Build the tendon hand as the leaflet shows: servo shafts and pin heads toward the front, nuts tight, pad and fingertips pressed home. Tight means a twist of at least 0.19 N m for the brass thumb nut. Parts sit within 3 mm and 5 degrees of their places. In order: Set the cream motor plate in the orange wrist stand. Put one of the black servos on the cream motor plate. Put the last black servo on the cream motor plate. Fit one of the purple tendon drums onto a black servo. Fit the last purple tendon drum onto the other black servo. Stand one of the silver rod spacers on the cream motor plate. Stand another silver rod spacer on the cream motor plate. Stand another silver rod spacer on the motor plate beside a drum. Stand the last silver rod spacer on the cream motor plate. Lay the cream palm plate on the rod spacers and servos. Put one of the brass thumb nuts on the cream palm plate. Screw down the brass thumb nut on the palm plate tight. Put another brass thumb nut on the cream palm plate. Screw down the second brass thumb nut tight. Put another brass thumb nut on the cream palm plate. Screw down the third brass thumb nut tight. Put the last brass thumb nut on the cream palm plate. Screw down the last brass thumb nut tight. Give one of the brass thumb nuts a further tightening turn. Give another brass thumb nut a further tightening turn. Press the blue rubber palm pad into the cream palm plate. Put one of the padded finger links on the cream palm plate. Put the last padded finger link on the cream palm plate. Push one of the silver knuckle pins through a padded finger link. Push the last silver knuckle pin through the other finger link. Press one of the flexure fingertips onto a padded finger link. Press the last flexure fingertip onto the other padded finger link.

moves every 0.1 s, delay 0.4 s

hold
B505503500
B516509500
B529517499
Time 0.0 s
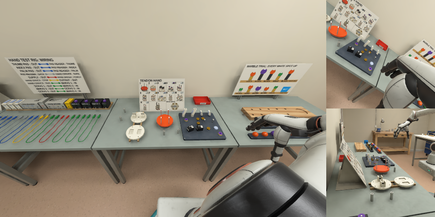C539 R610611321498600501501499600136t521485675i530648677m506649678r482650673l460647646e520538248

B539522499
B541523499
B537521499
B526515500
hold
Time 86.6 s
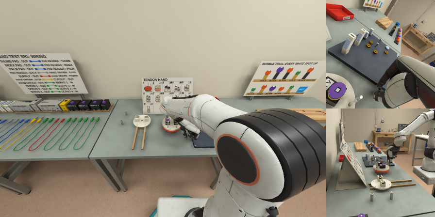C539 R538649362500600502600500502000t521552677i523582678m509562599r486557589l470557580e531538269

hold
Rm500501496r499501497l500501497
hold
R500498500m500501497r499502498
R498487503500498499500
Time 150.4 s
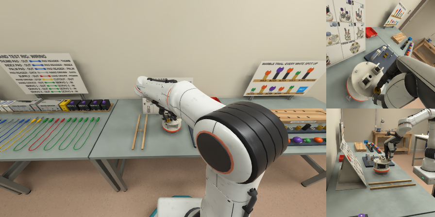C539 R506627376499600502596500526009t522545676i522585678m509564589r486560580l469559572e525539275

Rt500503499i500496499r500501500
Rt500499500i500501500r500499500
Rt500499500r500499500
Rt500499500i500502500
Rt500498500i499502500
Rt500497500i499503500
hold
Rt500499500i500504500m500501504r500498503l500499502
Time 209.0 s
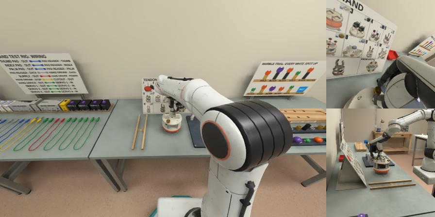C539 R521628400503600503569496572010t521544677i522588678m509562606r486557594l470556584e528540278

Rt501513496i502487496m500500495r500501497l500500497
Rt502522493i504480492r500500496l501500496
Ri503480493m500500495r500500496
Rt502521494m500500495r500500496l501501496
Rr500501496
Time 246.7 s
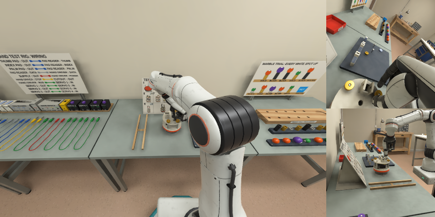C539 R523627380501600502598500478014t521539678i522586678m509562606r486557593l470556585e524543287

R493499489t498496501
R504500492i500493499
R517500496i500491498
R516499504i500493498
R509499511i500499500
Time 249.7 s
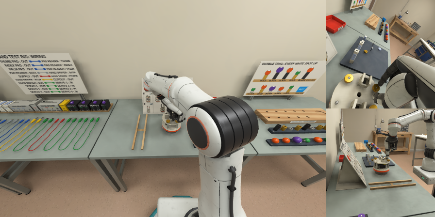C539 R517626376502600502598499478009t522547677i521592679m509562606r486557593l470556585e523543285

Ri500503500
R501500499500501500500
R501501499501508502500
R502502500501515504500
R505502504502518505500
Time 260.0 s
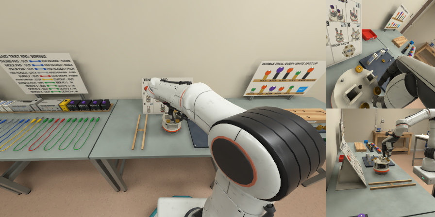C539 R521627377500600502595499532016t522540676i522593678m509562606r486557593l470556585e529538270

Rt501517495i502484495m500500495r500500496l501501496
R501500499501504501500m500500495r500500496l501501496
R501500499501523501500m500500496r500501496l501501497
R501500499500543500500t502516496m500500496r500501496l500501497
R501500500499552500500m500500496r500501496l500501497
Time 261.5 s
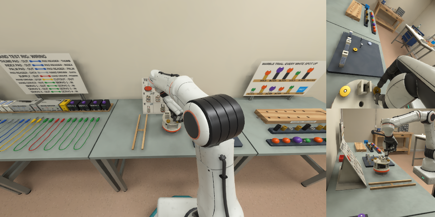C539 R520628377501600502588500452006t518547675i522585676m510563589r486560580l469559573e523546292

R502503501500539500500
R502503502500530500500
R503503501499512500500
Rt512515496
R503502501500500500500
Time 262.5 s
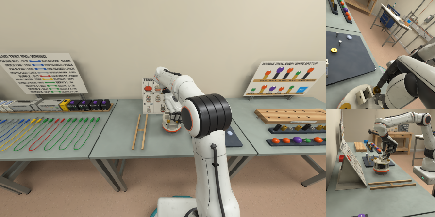C539 R520628378502600501562500421006t517547675i522585676m510563589r486561579l469559572e523550301

Ri500501500
R502500500t502498500i500502500
R501498500
hold
R501498500
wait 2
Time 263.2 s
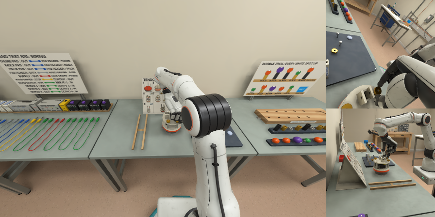C539 R520628378502600501561500421011t517544675i522588676m510563589r486561579l469559572e523551301

hold
R503482499500497500500t500499500
R506467499500492500500
R516464502500487500500t502497501i500502501m500501504r500498505l501498504
R526474507500483500500t503497501i500504501m500499506l500498504
R534489510500481500500t503497501i499504501m500496508r500496506l501497508
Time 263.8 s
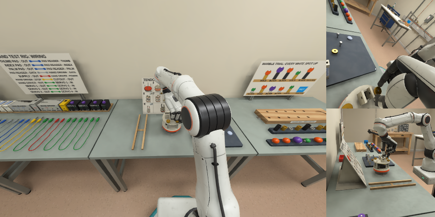C539 R521628378502600501561499421011t517544675i522588676m510563589r486561579l469559572e523551301

R537503511500481500500t502498501i499503501m499499509r500498507
R539512512500481499500t501498501r500499506l500500504
R539516512501481499500m499502505r500501505l500500502
R538519511502481499500m500500503r500500503l500500503
R538520511502481499500m500500503r500500503
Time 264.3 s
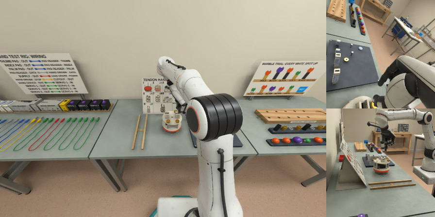C539 R530614381501600502579500439015t520541676i522592678m510562595r486558585l469557577e526547296

R538522510501481499500m500500503l501500502
R537522510501481499500
R537521510502481500500
R538519509502480500500
R538519508502481499500
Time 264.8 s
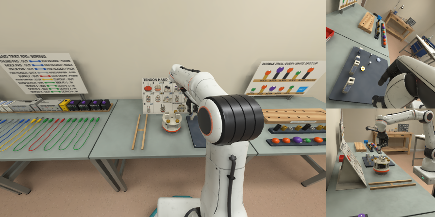C539 R551624387501600501596500471018t521539677i522594678m509562603r486557593l469556584e531544291

R537520508502481499500
R533520507502483499500
R527517506502486499500
R516510503502491499500
R506503500
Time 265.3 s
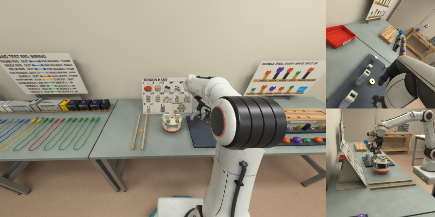C539 R571635392500600501600500507018t521539677i522594678m509562605r486557594l470556584e536542287

hold
hold
R500508500
R499517501
R500520500
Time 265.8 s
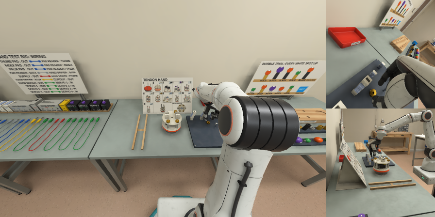C539 R583643394500600502596500529018t521539677i522594678m509562605r486557594l470556584e540542286

R501516499
R501508499
hold
R500499499
Rt501504500i500496500
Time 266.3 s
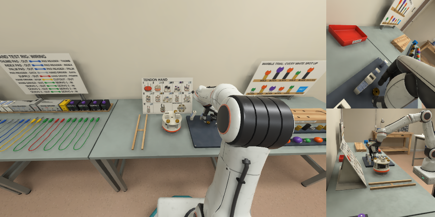C539 R583649395500600502596499528018t521539677i522594678m509562605r486557594l470556584e540543288

Rt500506500i500494500
Rt500506500i500494500
Rt500505500i500493500
Rt500505500i500493500
Rt501503499i501496499
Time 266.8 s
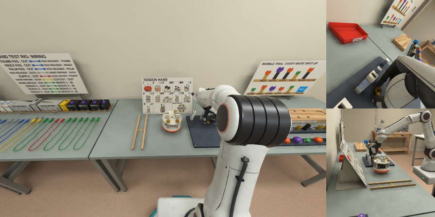C539 R583651395500600503596499528015t521541677i522592679m509562605r486557594l470556584e540543289

Rt501508497i502491497m500500497r500500498l500500498
Rt501514495i502486495m500499495r500500496l500500496
Rt501516495i502485495r500500496l501501496
Rt501516496i502485495m500500495r500500496l501501496
Rm500500495r500500496l501501497
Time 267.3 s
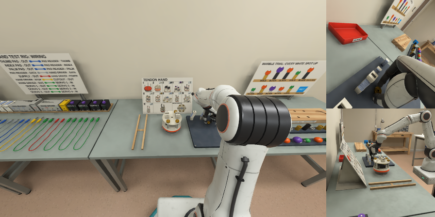C539 R583651395500600503596499528008t521545677i522586679m509562606r486557594l470556584e540543289

Rr500500496l500501497
R500498499m500500496r499501496l500501497
R500493499m500500496r499501496l500501497
R500486498
R500482498m500500496r500501497l500501497
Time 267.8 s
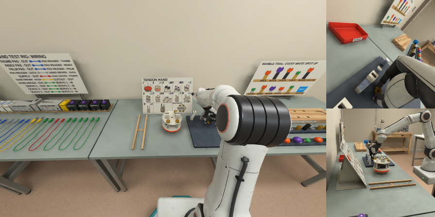C539 R583651395500600503596499528007t521546677i522585678m509562598r486557587l470557578e540543289

R500483499
R500489499m500501497r500502498l500501498
hold
Rm500502498r499502499
hold
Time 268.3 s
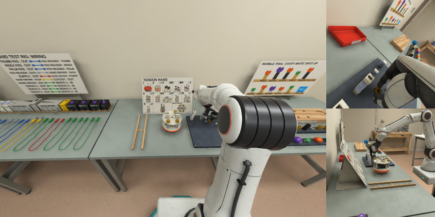C539 R583645394500600503596499528007t521546677i522585678m509562592r486558582l469559574e540543287

R499497500500499500500
R496488500500490500500
R491478500500480500500
R482473499501473500500
R473474501501468500500
R466480501501466500500
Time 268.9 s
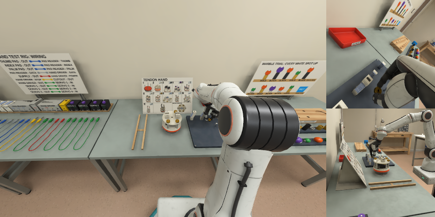C539 R582643394500600502595499531008t521546677i522585678m509564589r485560580l469560572e540542286

R462484501501466501500
R462486501501468501500
R464485502501470501500
R466487502500471501500
R467488502500471502500
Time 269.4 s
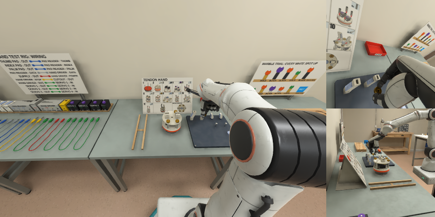C539 R568631395500600502560498580008t521546677i522585678m509564589r485560580l469560572e537538269

R467489502500471502500
R465489502501470502500
R463489502501470502500
R462488502500468502500
R461487502500467502500
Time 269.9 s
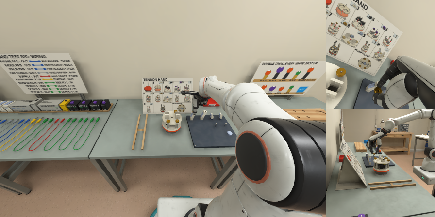C539 R550624397500600501508499600008t521546677i522585678m509564589r485560580l469560572e537537265

R459487502500465503500
R460487501499465503500
R460488501499465502500
R461492502499466502500
R462502503499467502500
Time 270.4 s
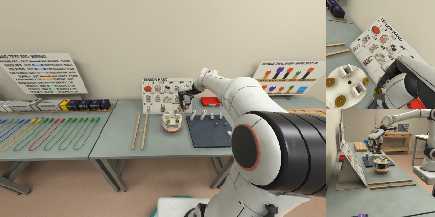C539 R532619399500600502456499590008t521546677i522585678m509564589r485560580l469560572e537538269

R466512502499469502500
R478519500499474502500
R491521499499480501500
R498514499499489501500
hold
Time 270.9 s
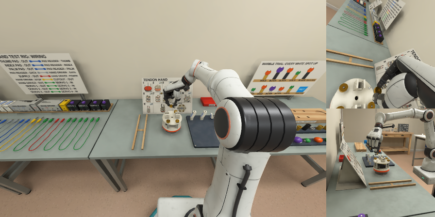C539 R512616401499600501411499545008t521546677i522585678m509564589r485560580l469560572e537542285

R500499499
hold
hold
hold
R500504498499500501500
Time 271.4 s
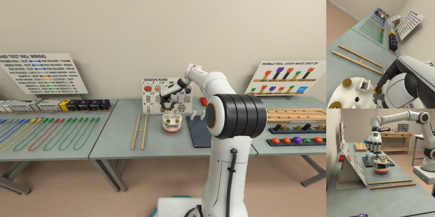C539 R507623402499600500402499522008t521546677i522585678m509564589r485560580l469560572e537546295

R500508497
R501506499
R501500500
hold
R499499500
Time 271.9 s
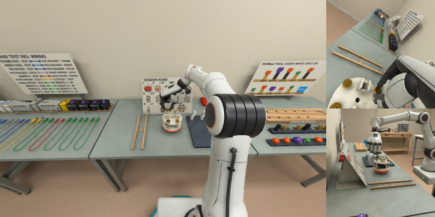C539 R507624401498600498402498522008t521546677i522585678m509564589r485560580l469560572e537547296

R499499499
R499499498
R500499497
hold
R501500498
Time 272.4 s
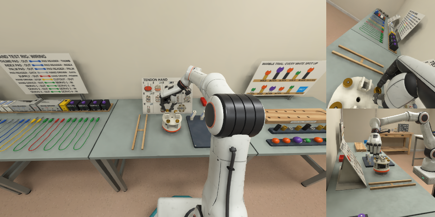C539 R507626402498600498402498522008t521545677i522585678m509564589r485560580l469560572e537547296

R502500499
R501503500
R500507500
R500506500
hold
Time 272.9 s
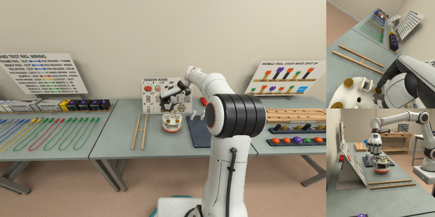C539 R507626401498600499402498522008t521545677i522585678m509564589r485560580l469560572e537547296

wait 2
Rt501508498i501493498
Rt500499500i500499500
Ri500501500
Rt500499500i500502500
Rt500499500i500502500
Rt500498500i499503500
Rt500496500i499505500m500497504r500499502l501497503
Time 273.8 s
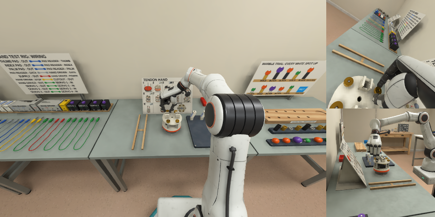C539 R507627402498600499402498522010t521543677i522585678m509564589r485560580l469560572e537547297

Rt500498500m499497510r500497509l502497507
Rm499499512r500496509l502497508
Rm499500509r500499508l501499507
Rm499501507r500500505l501499505
Rt501501500m500500503r500500503
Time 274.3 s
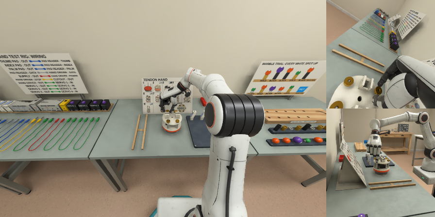C539 R507628401498600498402498522015t521540677i522591678m510562591r485560581l469558574e537547297

Rm500500503r500500502
hold
Rr500500501
R500498496t500502500i500497500r500500501
R499497491500500499500t500506499i501494499m500501499r500500499
R501497490t500503500i500497500m500501500r500500501l500500501
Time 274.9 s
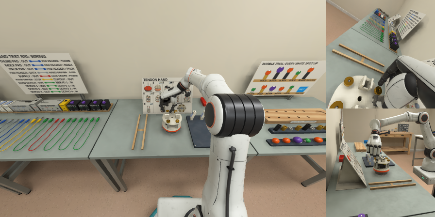C539 R507628401498600498402498522015t522541677i521593678m509561605r486557593l470555584e537547297

R506498495t500504499i500496499r500501500
R508500503t500509497i501490497m500500498r500501497l501501498
R505500509t500502499i500497499m500500501r500500499l501500500
R506499512t500506499i501490498m500500498r500500498l501501498
R510498511t500512497i502483495m500500495r500500496l500500496
R505498508t501516495i503478493m500500495l501501496
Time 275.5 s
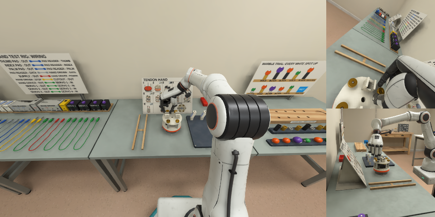C539 R508627399499600499402499522009t522545677i522589678m509562605r486557594l469555585e537546294

R491499503t500510497i503480494m500500495r500500496l501501496
R485499496t500503499i502486496m500500496r500501496l501501497
R489499489t502504499i501493498m500500496r500501496l500501497
R492500485t507505499i500499500m500500496r500501496l500501497
R489502484t510504499i500502500m500500496r500501496l500501497
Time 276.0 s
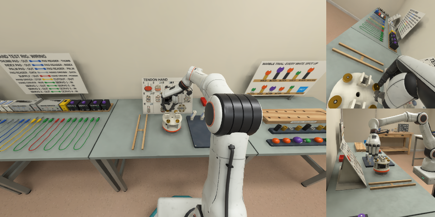C539 R509627404498600498402499522000t522554674i522586677m509562600r486557588l470556580e537548299

R495502487t512504500i499503501m500500496l500501497
R509502493t508507500m500501498r499502499l500500499
R517501502t502505500i499505502m499499512r500498512l501497510
R512500509r500498512
R508500512t499499500
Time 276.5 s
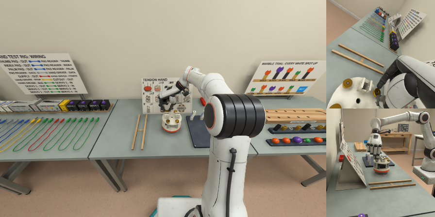C539 R505626400499600499402500522011t517540677i523582676m509563593r486559582l470558575e535546294

R510500511t499499500i500495498m500500503
R504499507i500494498m500501502r500500501l500500501
R489499503i501492498
R483499497i501492498
R490499490i500497499
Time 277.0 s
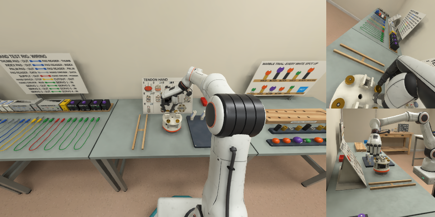C539 R510627403498600498402499522009t522547676i522593680m509561604r486557593l470555584e538548298

R493499487i500501501
R490499488t504505499
R495500491t505507499i500502501
R510500496t505512498
R516499502t503512498
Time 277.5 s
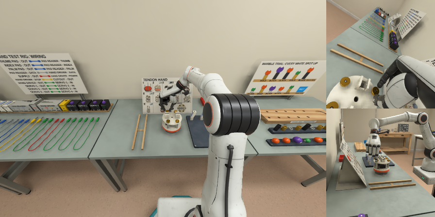C539 R506627403499600498402499522010t518542677i522584677m509562606r486557594l470555585e536548298

R511499507t502508499
R507499509t499500500
R510500509i500496499
R505500507i500495498
R491500503t499498500i500493498
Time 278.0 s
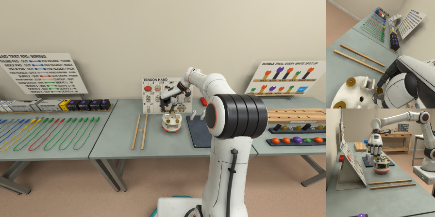C539 R508627400498600499402499522007t523548676i522589679m509562606r486557594l470555585e537546295

R485499496i500493498
R490499489i500497499
R493499487i500501501
R490499487
R495499491t505507499
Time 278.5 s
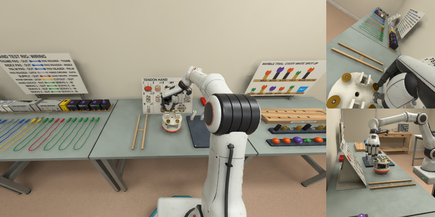C539 R507627404498600498402499522008t521545677i522586678m509562606r486557594l470555585e537548299

R510498496t505511499i500501500
R516499502t503511498
R511500508
R507502511t499499500
R510501510t498497501i500496499
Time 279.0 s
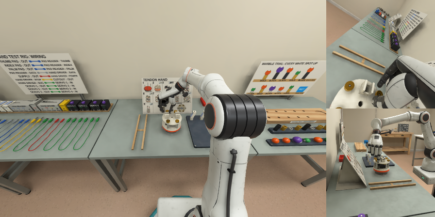C539 R505627399499600499402499522014t521539678i522587678m509562606r486557594l470555585e536546295

R504500506t497497501
R489500502i500493498
R482500497t499500500i500493498
R489500490i500498499
R496499488t502505499i500501501
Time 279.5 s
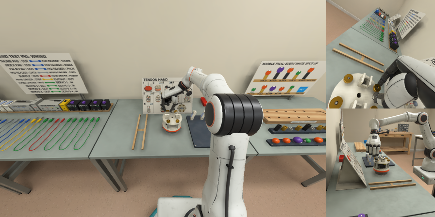C539 R510627404498600498402499522009t522547677i522592679m509562606r486557594l470555585e538548299

Rt505507498
Rt506509498i499502501
Rt506510498i500501500
R498499498t506512498
Rt505513497
